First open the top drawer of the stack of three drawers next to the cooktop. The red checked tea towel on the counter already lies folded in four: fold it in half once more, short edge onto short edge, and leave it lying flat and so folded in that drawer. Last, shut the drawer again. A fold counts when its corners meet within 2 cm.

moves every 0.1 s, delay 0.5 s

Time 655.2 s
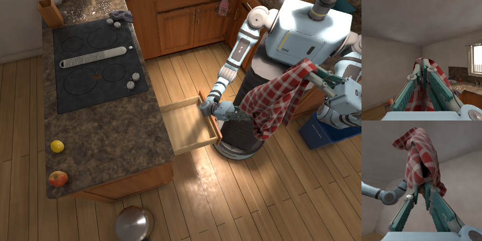C564 R567676344561436454440500420011e561712422 L585604333413466536538501593003e650674342

hold
hold
hold
hold
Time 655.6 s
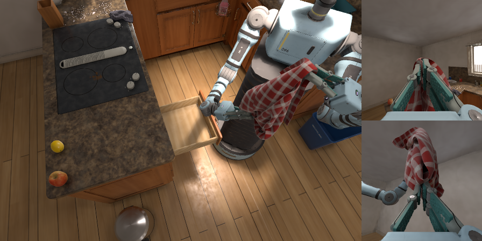C564 R567676344561436454440500420003e562713422 L585604333413466536538501593003e650674342

hold
hold
hold
hold
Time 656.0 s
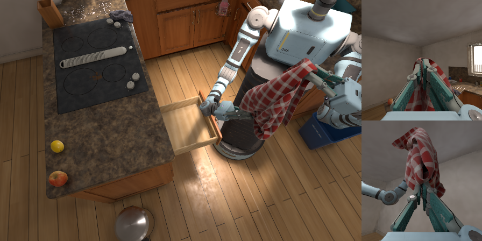C564 R567676344561436454440500420003e562713422 L585604333413466536538501593003e650674342

hold
hold
hold
hold
